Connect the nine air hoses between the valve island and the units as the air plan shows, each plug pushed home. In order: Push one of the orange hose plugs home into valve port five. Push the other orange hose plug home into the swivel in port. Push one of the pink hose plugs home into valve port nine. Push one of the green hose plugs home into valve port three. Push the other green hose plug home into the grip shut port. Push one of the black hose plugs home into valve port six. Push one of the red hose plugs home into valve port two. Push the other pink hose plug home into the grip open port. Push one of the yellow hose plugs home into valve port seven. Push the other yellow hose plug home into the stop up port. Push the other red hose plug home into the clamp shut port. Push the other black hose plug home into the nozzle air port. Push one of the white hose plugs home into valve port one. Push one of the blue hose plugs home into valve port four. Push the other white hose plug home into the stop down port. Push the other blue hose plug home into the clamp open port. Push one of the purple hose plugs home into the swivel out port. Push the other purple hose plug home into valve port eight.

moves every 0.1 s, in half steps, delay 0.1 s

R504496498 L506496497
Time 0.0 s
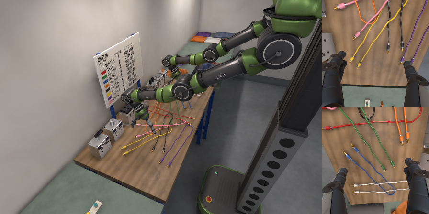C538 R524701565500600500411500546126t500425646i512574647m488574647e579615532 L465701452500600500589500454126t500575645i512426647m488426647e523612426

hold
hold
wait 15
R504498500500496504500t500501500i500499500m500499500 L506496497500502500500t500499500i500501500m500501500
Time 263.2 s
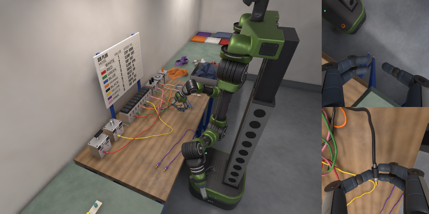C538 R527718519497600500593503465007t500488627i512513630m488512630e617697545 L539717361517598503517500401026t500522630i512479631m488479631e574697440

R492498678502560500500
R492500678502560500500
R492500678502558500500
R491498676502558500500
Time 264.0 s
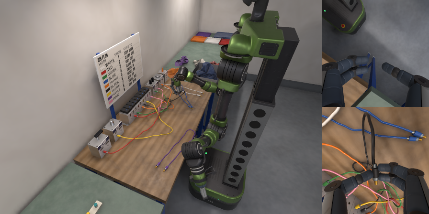C538 R524718575499600501553501415007t500488627i512513630m488512630e612697552 L539717361517598503517500401026t500522630i512479631m488479631e574697440

R492500680502560498500t500510495m500489493
R490498681502560498500
R490498681502560498500
R488498683502560500500
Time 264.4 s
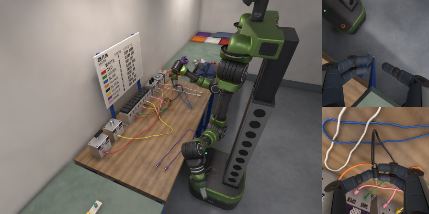C538 R522718603501600500523500403008t500487627i512512630m488512630e602694560 L539717361517598503517500401026t500522630i512479631m488479631e574697440

R488500685502560500500
R490506685502558502500
R496516682504556501500
R498534665504550503500
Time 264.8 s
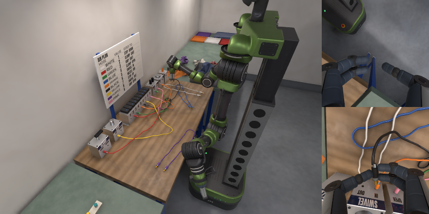C538 R520718632501600500490500401008t500487628i512512630m488511629e589686573 L539717361517598503517500401026t500522630i512479631m488479631e574697440

R499554637504540503500
R496564601502528504500
R493562559502518502500
R491548529
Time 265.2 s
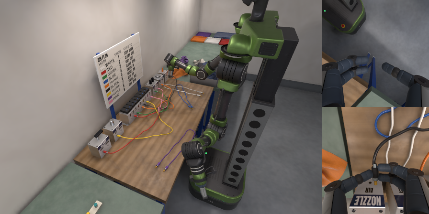C538 R519725655500600500466500406008t500487628i512512630m488511629e582677587 L539717361517598503517500401026t500522630i512479631m488479631e574697440

hold
hold
Ri500488493m500490494
R502500500
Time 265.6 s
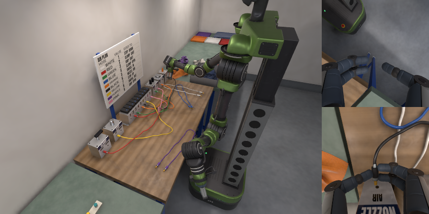C538 R518732659500600501462501408008t500487628i512512630m488511629e579674589 L539717361517598503517500401026t500522630i512479631m488479631e574697440

hold
hold
R492504503
R480508504
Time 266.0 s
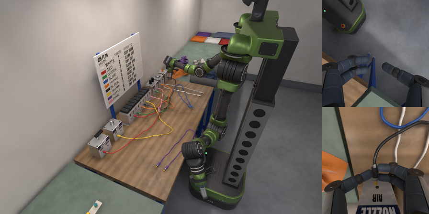C538 R518732659500600501462501407008t500487628i512512630m488511629e579674589 L539717361517598503517500401026t500522630i512479631m488479631e574697440

R475510507
R477510507
R483506508
R485502508
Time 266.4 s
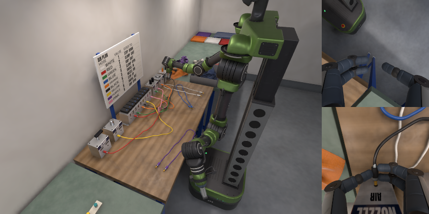C538 R514734660500600501462501407008t500487628i512512630m488511629e576671591 L539717361517598503517500401026t500522630i512479631m488479631e574697440

R485500508
R485498508
R487498508
hold
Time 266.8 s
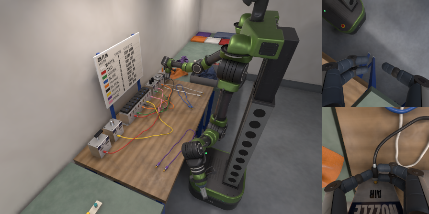C538 R512734661500600501462501407007t500487628i512512630m488511629e574668593 L539717361517598503517500401026t500522630i512479631m488479631e574697440

hold
hold
hold
R500498502t500507497i500493496m500494497
R504498500t500501500i500499500m500499500
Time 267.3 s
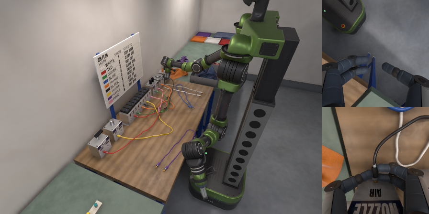C538 R512734661500600501462501408008t500487628i512512630m488511629e573667593 L539717361517598503517500401026t500522630i512479631m488479631e574697440

R512500497t500499500i500501500m500501500
R517502494t500498500i500502500m500502500
R519502494498500500500t500498499
Ri500501500m500501500
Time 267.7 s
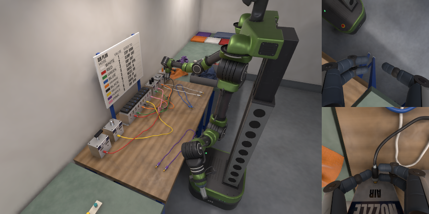C538 R513734661500600501462501407012t500485629i512514630m488513629e574668592 L539717361517598503517500401026t500522630i512479631m488479631e574697440

Rm500501500
hold
Rm500500499
hold
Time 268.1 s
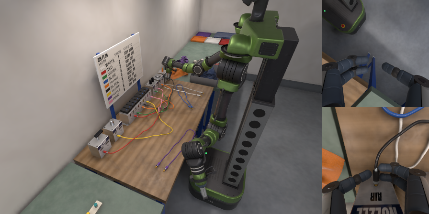C538 R514734660500600501462501407014t500484628i512515630m488515630e576670592 L539717361517598503517500401026t500522630i512479631m488479631e574697440

hold
Rt500503502i500496501m500501502
Rm500502502
Ri500495500
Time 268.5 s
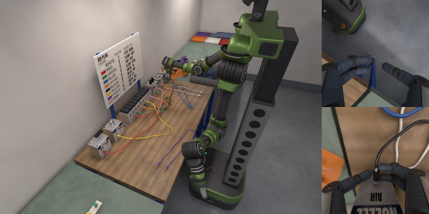C538 R514734660500600501462501407012t500485629i512513631m488515630e576670592 L539717361517598503517500401026t500522630i512479631m488479631e574697440

Rt500505500i500494499
Rt500505500i500494499
Rt500500499
Rt500502498i500498498m500498499
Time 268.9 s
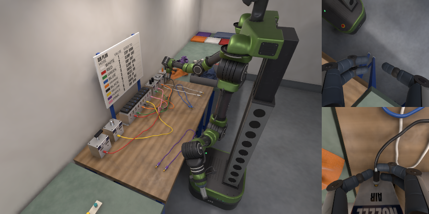C538 R514734660500600501462501407009t500488630i512511632m488517631e576670592 L539717361517598503517500401026t500522630i512479631m488479631e574697440

Rt500507495i500494496m500494497
Rt500513492i500491494m500491495
Rt500516490i500487493m500489495
hold
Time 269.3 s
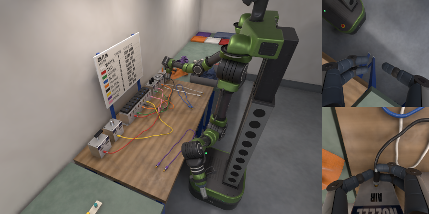C538 R514734660500600501462500407005t500489628i512509630m488514629e576670592 L539717361517598503517500401026t500522630i512479631m488479631e574697440

Ri500489494
Rt500513491
R500498500i500489494
R494498503
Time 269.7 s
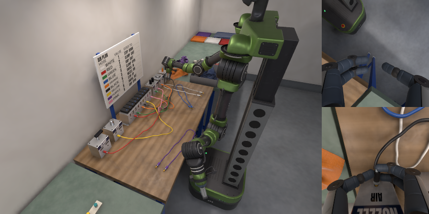C538 R514734660500600500462500408004t500490628i512508630m488514630e576670592 L539717361517598503517500401026t500522630i512479631m488479631e574697440

R487496506
R477494509
R469494514
R467492514
